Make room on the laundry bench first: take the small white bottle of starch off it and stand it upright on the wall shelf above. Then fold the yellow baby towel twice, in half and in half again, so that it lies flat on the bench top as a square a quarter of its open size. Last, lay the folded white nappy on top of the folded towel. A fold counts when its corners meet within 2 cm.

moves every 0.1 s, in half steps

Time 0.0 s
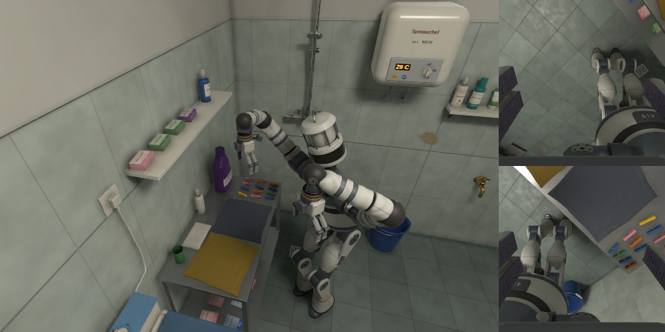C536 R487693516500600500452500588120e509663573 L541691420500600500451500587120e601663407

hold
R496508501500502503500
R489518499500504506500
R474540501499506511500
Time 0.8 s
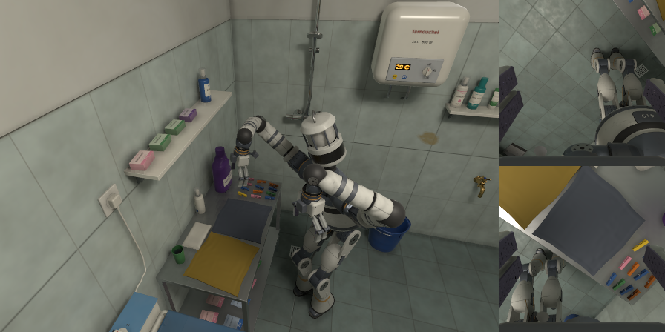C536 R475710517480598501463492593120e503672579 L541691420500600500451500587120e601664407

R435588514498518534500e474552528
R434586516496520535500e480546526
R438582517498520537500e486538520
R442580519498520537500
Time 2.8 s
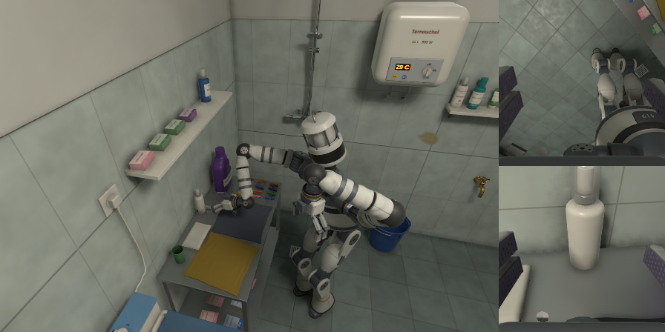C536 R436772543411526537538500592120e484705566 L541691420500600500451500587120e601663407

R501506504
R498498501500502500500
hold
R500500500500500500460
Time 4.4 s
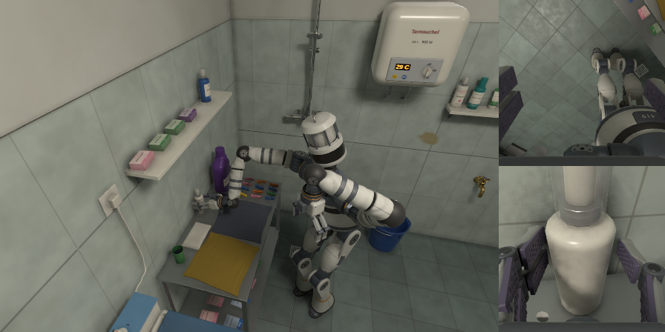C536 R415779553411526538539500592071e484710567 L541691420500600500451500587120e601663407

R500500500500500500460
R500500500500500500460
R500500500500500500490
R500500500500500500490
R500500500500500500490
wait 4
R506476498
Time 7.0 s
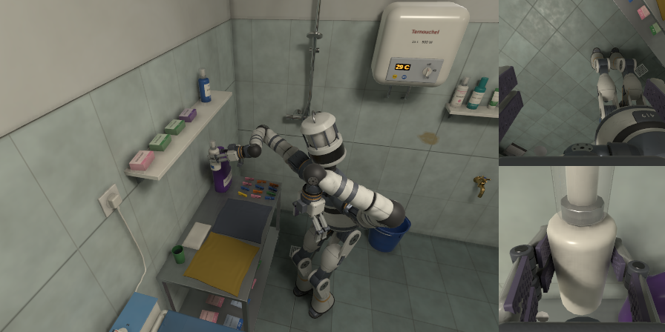C536 R444706560408527527528500596054e511703610 L541691420500600500451500587120e601664407

R544400523501482504500
R545398521503480503500
R545398521501478502500
R544400520500480503500
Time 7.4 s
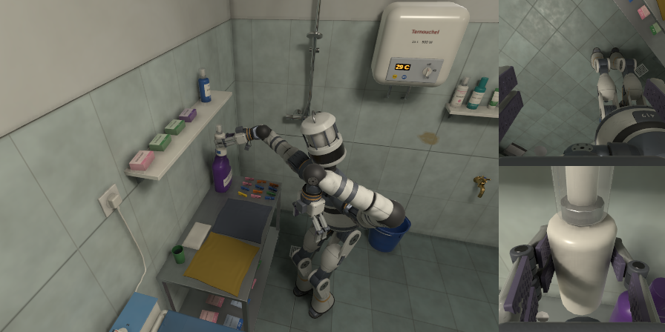C536 R455683565404527512512500599054e514706614 L541691420500600500451500587120e601664407

R540408518500482503500
R530430513500486503500
R518454508500490503500
R508478503
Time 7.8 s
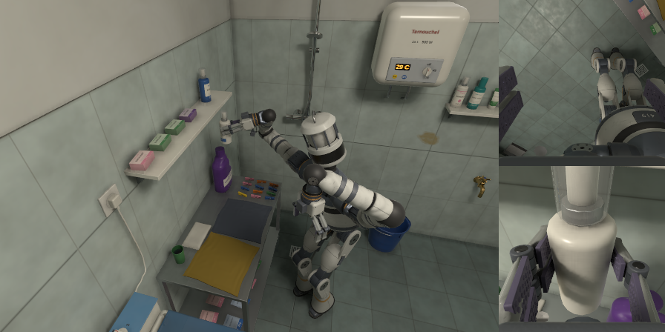C536 R461669568404526501502501600054e515703614 L541691420500600500451500587120e601664407

hold
hold
R500498500
R500494500
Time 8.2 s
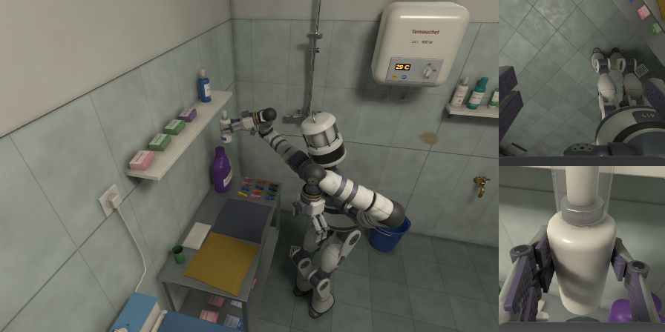C536 R461668568403526501501500600054e515703613 L541691420500600500451500587120e601664407

R501474502e488486489
R500450503e483470480
R497422503e472452466
R497398503e474434456
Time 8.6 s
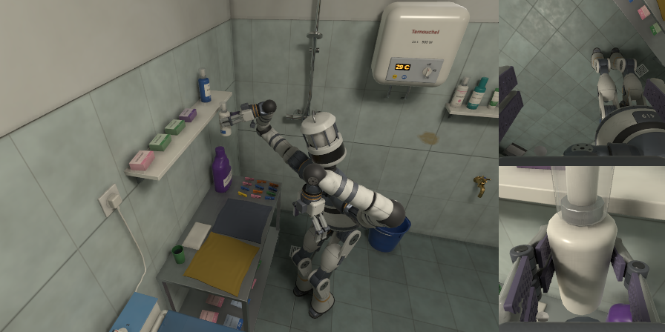C536 R461659569404526501501501600054e512697609 L541691420500600500451500587120e601664407

R497388503501500502500e479426449
R498384504
R497382505
R489388509
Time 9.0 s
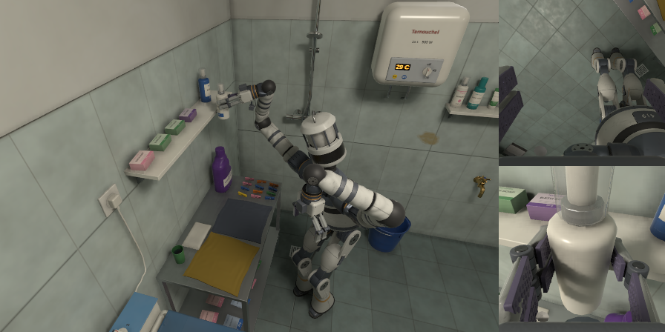C536 R460633569404528500500500600054e510681598 L541691420500600500451500587120e601664407

R462410520
R431436534e493470461
R409470545e482496473
R404496545e481510487
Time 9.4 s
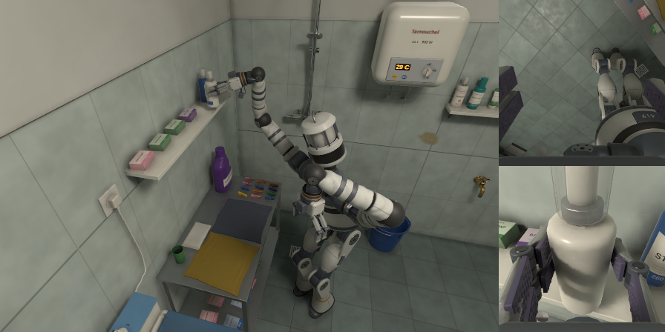C536 R445623576404528500500500600054e509672590 L541691420500600500451500587120e601664407

R427520535501502504500e483526507
R460530522
R484524512
R495510504
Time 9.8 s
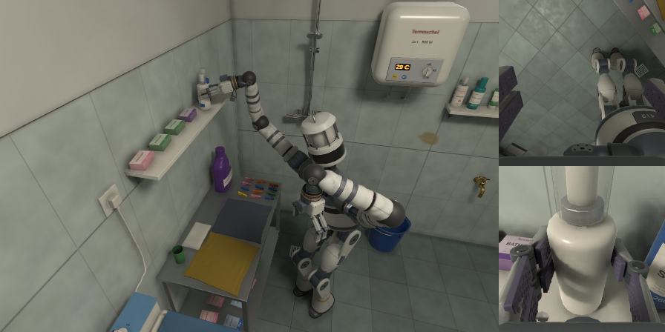C536 R437627580403526501501500600054e507677592 L541691420500600500451500587120e601664407

hold
hold
hold
R500502500
R500506500
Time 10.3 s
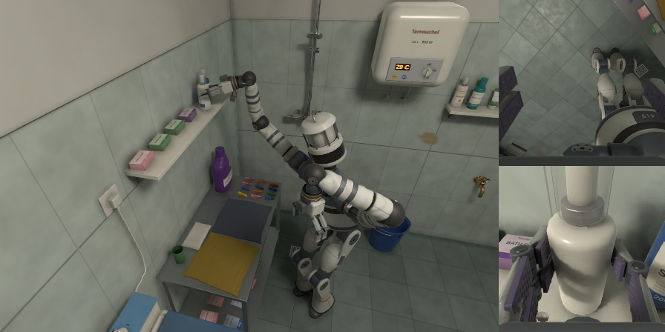C536 R437628580403526501501500600054e507678592 L541691420500600500451500587120e601664407

R500510500
R500510500
R500508500
R500508500
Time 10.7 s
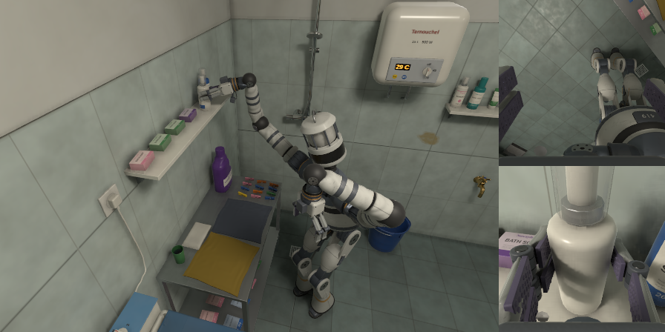C536 R437629580403525501501500600054e506679594 L541691420500600500451500587120e601663407

R500500500
hold
hold
hold
hold
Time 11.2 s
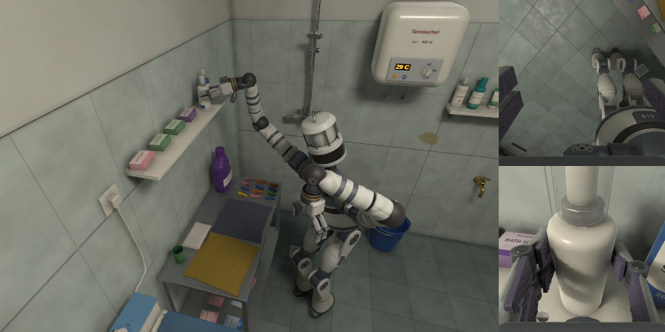C536 R437629580403526501501500600054e506679594 L541691420500600500451500587120e601664407

hold
R500500500500500500539
hold
hold
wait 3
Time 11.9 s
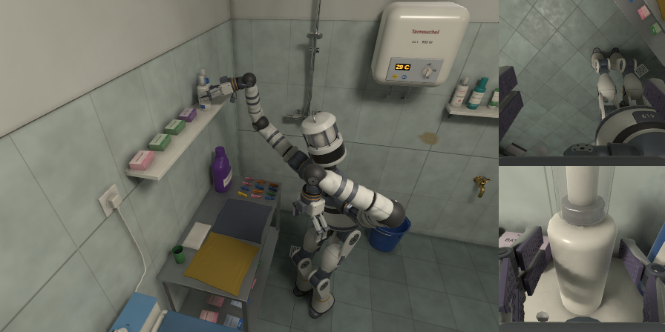C536 R437629580403526501501500600090e506679594 L541691420500600500451500587120e601664407

hold
hold
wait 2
R525498502 L497504500500500500460
R555496499 L496508501500498500460
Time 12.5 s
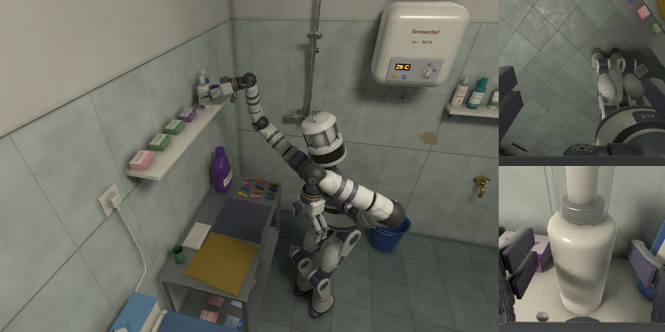C536 R439629580403526501501500600093e507679594 L541691420500600500451500587120e601664407

R587492498 L496514501500496500460
R601496496500500500460 L494516500
R600520495499500498460 L492520499500496500460
R583548491500500497460 L489524499500496500460
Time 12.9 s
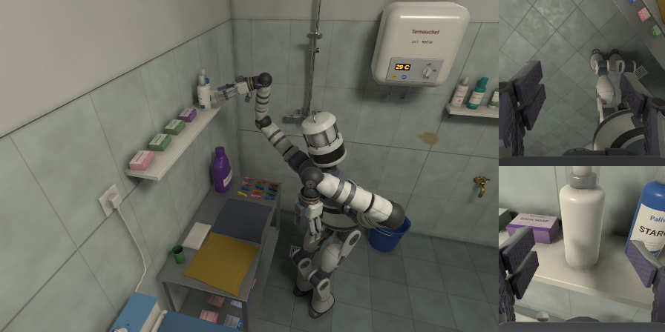C536 R458630579403525501501500600093e511680599 L540695420500600500449500586080e600664407

R550580488 L487528501500494500460
R521602481499498496460e499566538 L484530500501494502460
R504614478500498494472e502574538 L484532500501494502460
R502616472502496493500e509572537 L483532499500492500464
